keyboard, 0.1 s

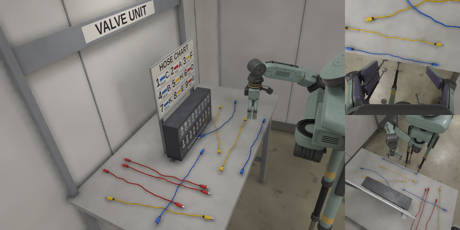R 335 749 1116, -1 100 1, 32 0 95, 109. Base. Camera 934, -6 54 84, 99 11 0

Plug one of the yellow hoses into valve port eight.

> a16 f6 s7 q8 j1 x40
